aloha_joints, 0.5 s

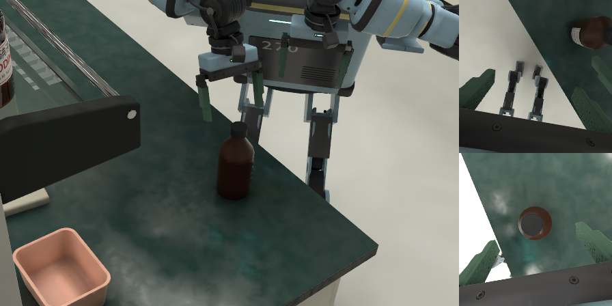R joints -18 142 67 110 111 -67 30, 506 -132 213, 28 20 -94, 59 -81 0, 110. L joints 141 14 -75 92 -68 108 -95, 432 17 269, 0 0 -100, 0 -100 0, 110. Torso joints 366. Camera 1653 -64 1067, -76 -4 -65, -12 99 7
[2.456, 0.236, -1.305, 1.605, -1.189, 1.889, -1.661, 1.00, -0.321, 2.470, 1.167, 1.920, 1.942, -1.163, 0.522, 1.00, 0.366]

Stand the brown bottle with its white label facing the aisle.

[2.458, 0.235, -1.304, 1.603, -1.188, 1.891, -1.661, 1.00, -0.273, 2.375, 1.187, 1.954, 1.974, -1.234, 0.475, 1.00, 0.365]
